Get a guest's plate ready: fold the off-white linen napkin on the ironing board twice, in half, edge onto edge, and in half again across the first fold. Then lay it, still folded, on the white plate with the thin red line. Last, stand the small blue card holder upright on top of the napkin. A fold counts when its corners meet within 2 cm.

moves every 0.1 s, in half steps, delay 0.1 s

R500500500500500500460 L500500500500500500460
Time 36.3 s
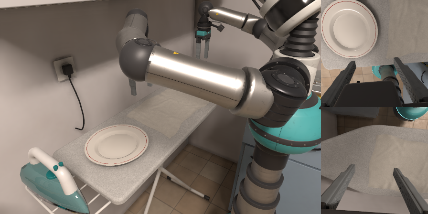C530 R553584519500600501441500419080e615544497 L484583429501600500558500581080e491534363

R504510496500510500460 L510510501500490500460
R511526488500526500460 L526528502500474500460
R518542481500542500460 L540544504500456500460
R520552475500554500500 L548552507501446501500
R520556475499560501500 L550556505503440500500
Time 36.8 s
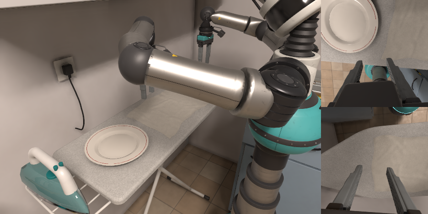C530 R556592516500600501421500439041e620548497 L491592430500600500533500594041e490537363

R521556478499562501500 L547558506501438499500
R518556481500562500500 L543558504501438499500e499512507
R516556482500562500500 L541556506503438500500
R515554484499562501500 L534554505503438500500
R512552484499562501500 L530554503501438499500
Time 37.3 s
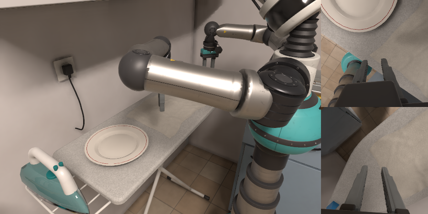C530 R561608510499600501400499492028e628553496 L503607431500600501476499597028e489541364

R509552487500560500500 L524554503500438500500
R510552490500560500500 L523552505501438501500
R510550493500562500500 L519550504503438500500
R507548493499560501500 L516550501503440500500e500518511
R503548494500546503500 L508548500501452499500e500516508
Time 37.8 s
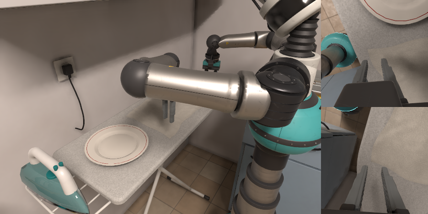C530 R563621508499600501412499547028e631556496 L508622431499600501427498568028e489547368

R503546497501526501500 L504544501501472499500
R501532499500512500500 L503532500500488500500
L501514501
R500502500
hold
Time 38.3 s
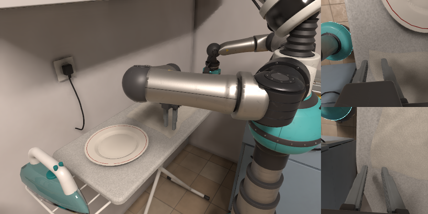C530 R563628507498600501419498558028e631558496 L509628432499600501418498558028e489550369

hold
R501508501 L501508496
R504520501 L504520493
R504530501 L505530491
R504532501 L504530493
R501528501 L503528494
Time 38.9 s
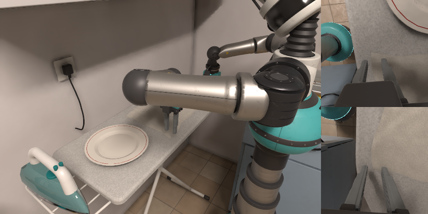C530 R564634508498600501419498558028e631559495 L510634430499600501419498558028e489553369

R500522500 L500524497
R500516500 L500516500
R500512500 L500510500
R501510499 L500508500
L499508501
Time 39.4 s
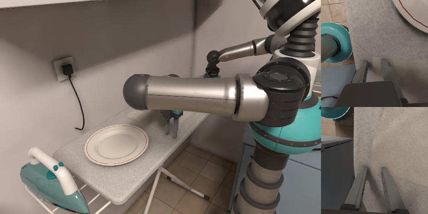C530 R564637508498600501419498558028e630560496 L510638429499600501419498558028e489556369

L500508503500502500500
R503508500 L500506500
L500508500
hold
hold
R500508500499500499493 L499508501500500500493
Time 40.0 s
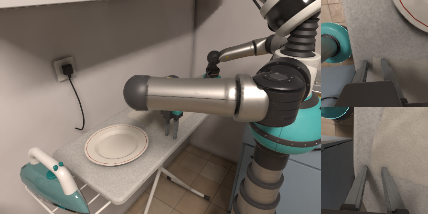C530 R564637508498600502419497558028e630560495 L510639429498600501419498559027e489556369

R497508503 L496506504
R495508506498500496493 L492506506500500500493
R495508506500500497493 L492506506
R496508504499500499493 L493506504499500499494
R496508504499500499494 L492508506
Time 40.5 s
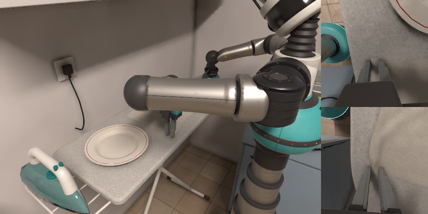C530 R562637509498600501419498558011e628561496 L509638431498600501419498558008e490556370

R496508504499500499496 L494506503500500500497
R496508504499500499497 L493506504
R496508504 L494508503499500499497
hold
R497506503
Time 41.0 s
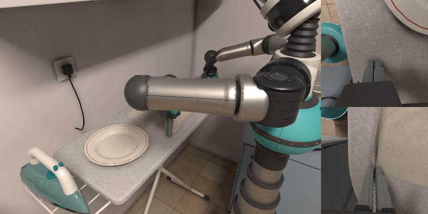C530 R562637509499600501419499558004e627561496 L508638431499600501419499559002e490557370

R497506503500500500497 L496506502500500500504
hold
hold
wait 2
R492488506 L492486506500500500490
R483468512 L483464512
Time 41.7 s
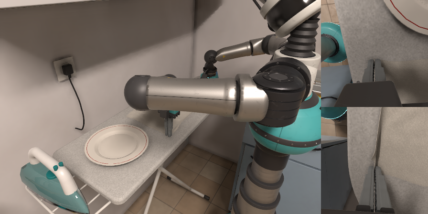C530 R562637510499600501419499558002e627561496 L508638432499600501419499559002e490556370

R475448518 L472444518
R471438522 L468434522
R465440525 L463434528
R461444530 L457438531
R457448531503500500500 L453442535501500501500
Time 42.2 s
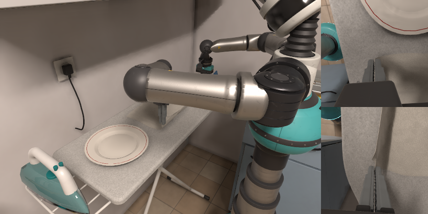C530 R554623515499600500419499558002e619558498 L499623438499600501419499559002e490549372

R452454534506500503500 L450450538502500504500
R447462538506500503500 L445460541503500506500e512480531
R445470541504502504500 L442468544504502504500e514486535
R443484543504502504500 L438486546504502504500e517498540
R442502544506502503500 L436508547504500504500
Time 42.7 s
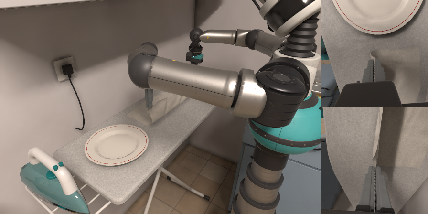C530 R540612525496600504419495559002e603555497 L484611449497600504420495559002e494545381

R443520543506502503500 L439528544504500504500
R449530537507500504500 L445538541504502504500
R463534528 L457540531504502504500
R475532521504502504500 L472536521503500506500
R488520510503502503500 L485522510
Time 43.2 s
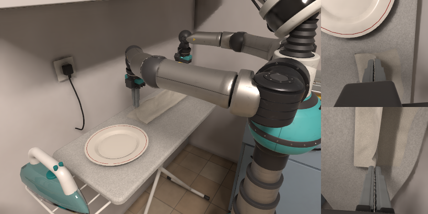C530 R527618535494600508420491559002e588558493 L471619460494600507420491560002e500553394

hold
hold
R500500500 L500502500
hold
hold
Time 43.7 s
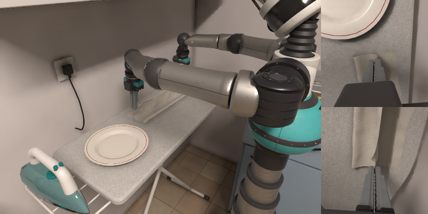C530 R526620536493599509420489559002e587558493 L469621460493599508420490559002e501554395

hold
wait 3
R490514507504500504500 L489512506507500504500
R481526515510500510500 L479526513512500508500
R475534518513500512500 L475534515513502512500
R474536522516500515500 L472536518516502515500
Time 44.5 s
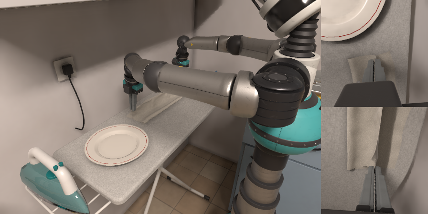C530 R523624538488598515421482558002e587561493 L466626463487598514421482559002e500557393

R475540521516502515500 L475538518519500515500
R475538518515502514500 L475538518517500514500
R481534515510500510500 L479534513
R486526512 L485526510503500503500
R493514507 L493514507
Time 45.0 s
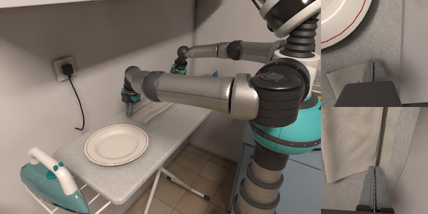C530 R517634543479595525424468556002e587566492 L460635467479595525424469556002e500563392

hold
R500500500
hold
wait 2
R500500500500500500534 L500500500500500500534
hold
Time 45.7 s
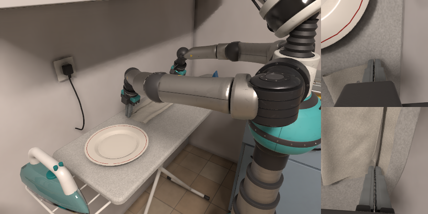C530 R517634543479595525424468556003e586567492 L460635467479595525424468556003e500563392

L500500500
hold
hold
hold
R500498500 L500498500
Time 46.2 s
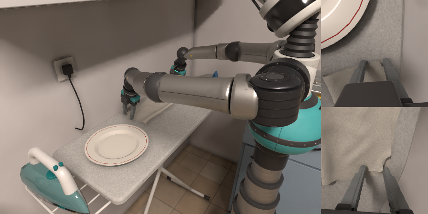C530 R517634543479595525424468556036e586567492 L460635467479595525424468556036e500563392

R501484499 L500484500
R504466498 L503466497
R508454494 L510454493e484462479
R512452490 L514452488
R517462488 L517460488
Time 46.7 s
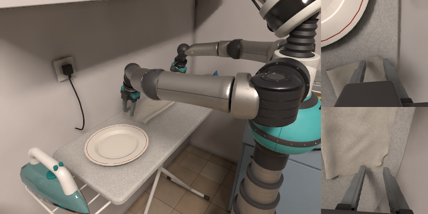C530 R518627542479595525424468556036e590562494 L461628466479594525424468556036e497557389

R518472490 L517472488
R512486493 L510486493
hold
L500502500
hold
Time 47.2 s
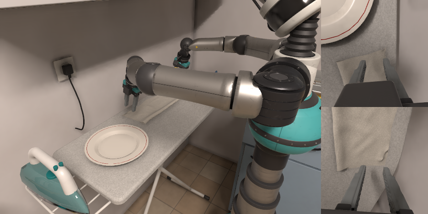C530 R521622540479595525424468556036e595560495 L464623464479595525424468556036e495554386

hold
hold
L501506517
L500514535
L500522550
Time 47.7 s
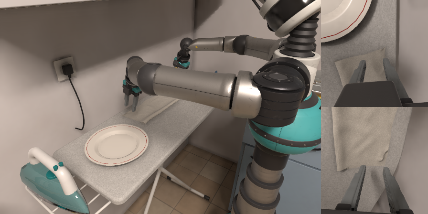C530 R521622540479595525424468556036e595560495 L464624468479595525424468556036e498556390

L499528557
L500536550
L501534531
L499520513e557520548
hold
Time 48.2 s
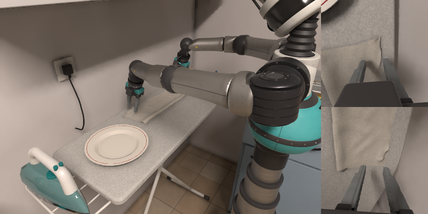C530 R521622540479595525424468556036e595560495 L464632478479595525424468556036e515564408

R499500499
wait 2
L500500500
L500502500
L500504500
hold
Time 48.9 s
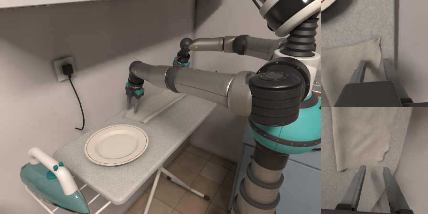C530 R521622540479595525424468556036e595560495 L464632478479594525424468556036e516564409

hold
hold
L500502500
hold
L500502500
L500502500
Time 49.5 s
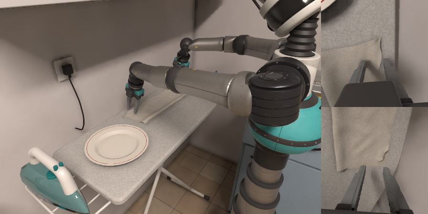C530 R521622540479595525424468556036e595560495 L464633478479594525424468556036e516565409

L501504499
hold
L500500500
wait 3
L500502500
hold
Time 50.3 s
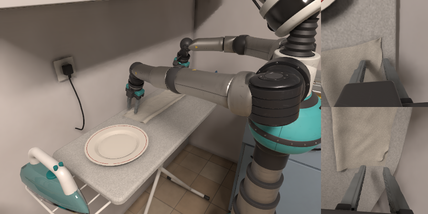C530 R521622540479595525424468556036e595560495 L464633478479594525424468556036e516565409

L500504500
hold
hold
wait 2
L503502500
L504502498
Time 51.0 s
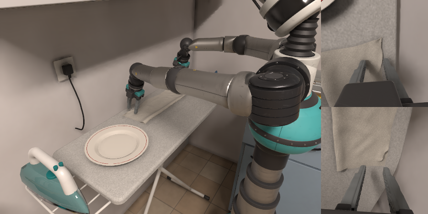C530 R521622540479595525424468556036e595560495 L464634478479594525424468556036e516565409

L506504497
L504502496
L503502497
L504502498
R501500501 L504504501
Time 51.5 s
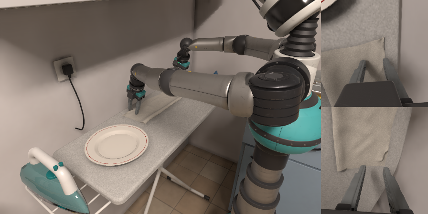C530 R521622540479595525424468556036e595560495 L466634477479594525424468556036e511565404

hold
L501502499
hold
hold
hold
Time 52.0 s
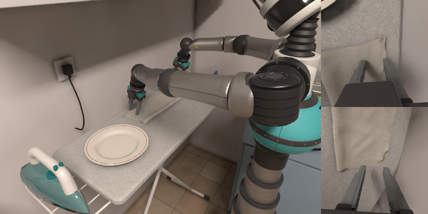C530 R521622540479595525424468556036e595560495 L466635477479594525424468556036e510565404

L498476496
L497454489
L493446469
L494454451
L493468444
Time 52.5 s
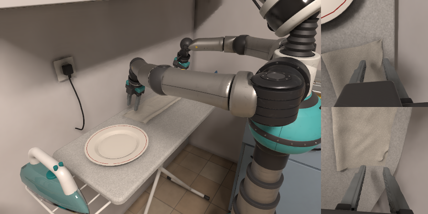C530 R521622540479595525424468556036e595560495 L465625471479594525424468556036e500558393

L496484452
L498496473
hold
hold
hold
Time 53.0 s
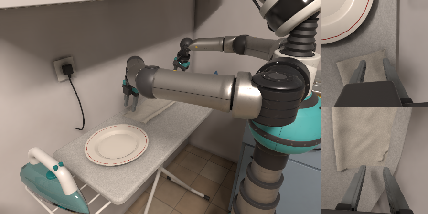C530 R521622540479595525424468556036e595560495 L464623464479595525424468556036e495556385

L506514517497500497500
L511528532494500492500
L514538535493500490500
L511542527494500492500
L509544520496500493500
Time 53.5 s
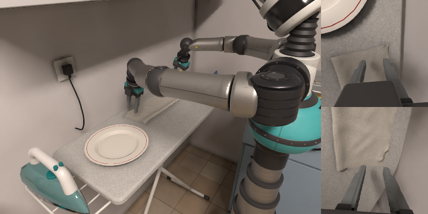C530 R521622540479595525424468556036e595560495 L466630471485597521422476558036e505562398

L507540512
L503530506
L497516500
hold
hold
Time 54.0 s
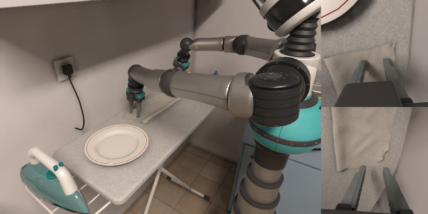C530 R521622540479595525424468556036e595560495 L467637472487597520422477558036e512566405

hold
hold
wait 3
L499504501
hold
L500502500
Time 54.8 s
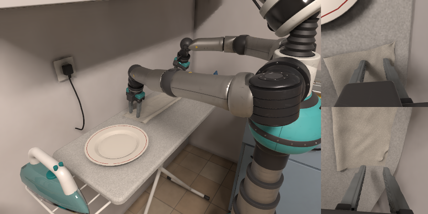C530 R521622540479595525424468556036e595560495 L467637472486597520422477558036e513566406

hold
hold
hold
L501504499
L504502498
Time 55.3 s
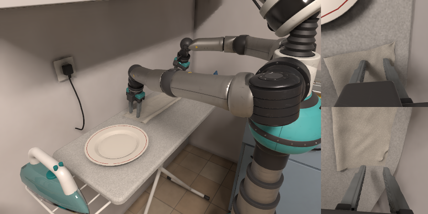C530 R521622540479595525424468556036e595560495 L467637472486597520422477558035e511566405

L504502498
L506504500
L507502498
L507502498
hold
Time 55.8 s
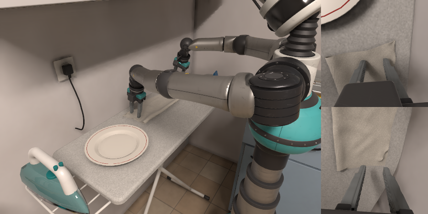C530 R521622540479595525424468556036e595560495 L468637472486597520422477558036e508565402

hold
hold
L500482497
L497460494
L487442485504500507500
L482442472507500510500
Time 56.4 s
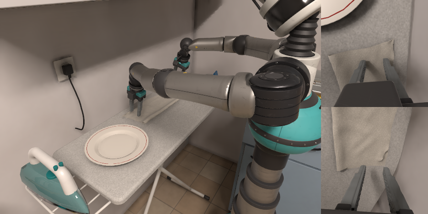C530 R521622540479595525424468556036e595560495 L468631471486597520422477558036e503561396

L480458465507500510500
L483476468506500508500
L491490483
L497496494
hold
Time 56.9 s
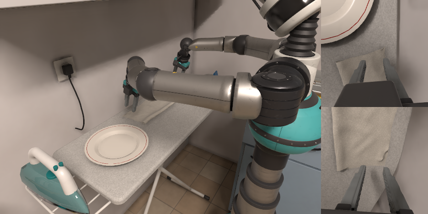C530 R521622540479595525424468556036e595560495 L464623464479595525424468556036e495558385

hold
R497498503495516506504 L498476493
R496496507489534512500 L499450480
R496496507486546517500e499500501 L500430453494508497500e480454454
R496498507485552519500e501498501 L499426425489516495500
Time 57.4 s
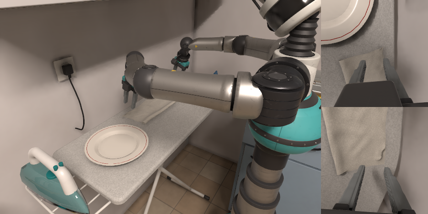C530 R520621541477594523440467573040e594560495 L464614459480595524425470559036e493552380

R495500509484554520500 L498432397487518493500
R495500509485550519500 L500442380488518492500
R496502507486546517500 L499450370490516493500
R496504507488542516500 L500456366489514495500e495476388
R497506509488540516500 L501464364489514495500e504480391
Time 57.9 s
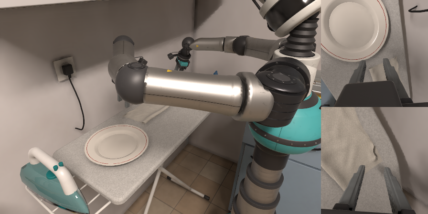C530 R519622543471593522484473595040e595561495 L464598428488598517434479572036e488544353

R496506507489536514500 L500470363490512493500e511490395
R497506506491534513500 L498474361490512493500e519498395
R497506506491534513500 L500478360490512493500e526502399
R497508506489532512500 L500482360491512495500
R497508506489532512500 L500484360490512496500
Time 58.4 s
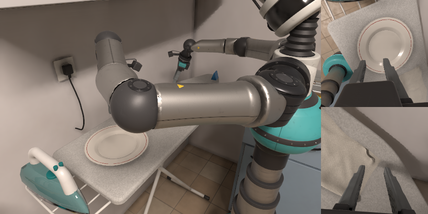C530 R518623545466591523519483597040e596563495 L463591391494599511442488580036e494544324

R496508504492530512500 L500486360490510496500
R499510507492530512500 L500488360491510495500
R499510507492530512500 L500490360491510495500
R497510506492530512500 L498490361491510495500
R497510503490526510500 L500492371491508497500
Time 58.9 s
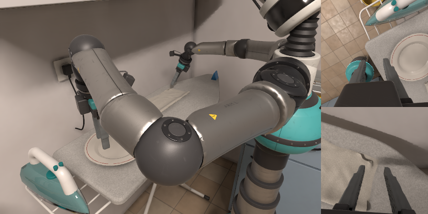C530 R518626546463589525547495588040e597565495 L463588353498600504449495586036e507548303

R497510503492522509500 L501496385493508496500
R497508503495518506500 L500498409494506497500
R497506503497514506500 L499500436496504499500
L500500467
hold
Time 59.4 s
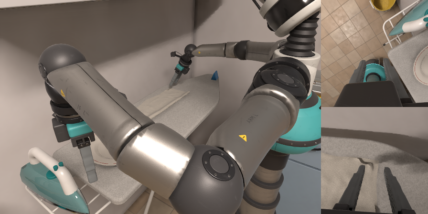C530 R517628547461588527560502580040e597566495 L463587332500600501454499589036e514551295

R500500500
L499500501499500499500
L500500500
hold
R500502500
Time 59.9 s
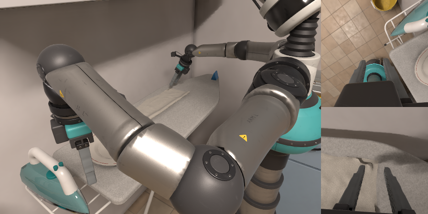C530 R517628547461588527560502580040e597566495 L463587332500600500454500589036e514551296

R500512500
R499522499500502500500
R500528497
R501526499
R500522500
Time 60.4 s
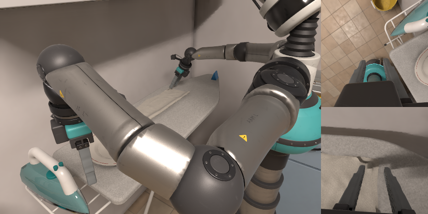C530 R517633547462588527560502580040e597569494 L463587332500600500454500589036e514551296

R500518500
R499514499
R500510500
R500508500
R500508500
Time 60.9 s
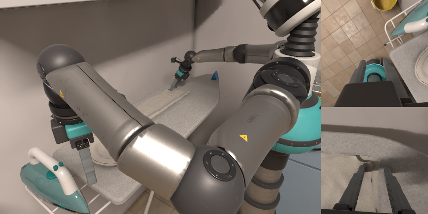C530 R517636547461588527560502580040e596570494 L463587332500600500454500589036e514551296

R500510500
hold
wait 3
R498510496500500497493
R493510490
R493510490500500497493
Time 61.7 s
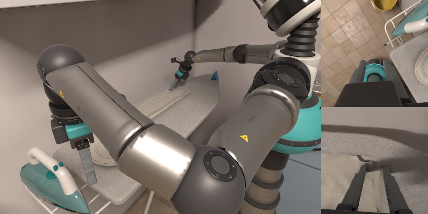C530 R516636546461588527560502580032e596570494 L463587332500600500454500589036e514551296

R493510488
R494510489501500499493
R494508489
R496510493499500499493
R493510490
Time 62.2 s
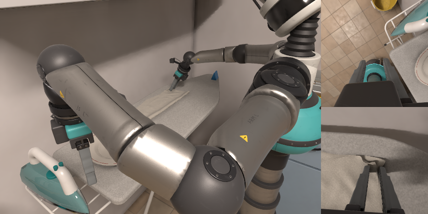C530 R514636544461588527560502580013e595570494 L463587332500600500454500589036e514551296

R497510494500500497495
hold
R501510499499500499497
hold
hold
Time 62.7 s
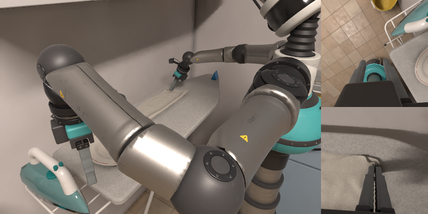C530 R514636543461588527560503580002e595570494 L463587332500600500454500589036e514551296

hold
R503510500500500497497
R500498494
R493476488
R484448479
R479428470
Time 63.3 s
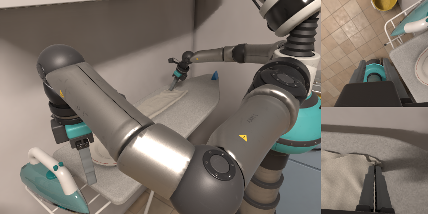C530 R513632541462589527560502580002e595568494 L463587332500600500454500589036e514551296

R472422463
R466424457
R463426452
R462430447
R460436446503500500500
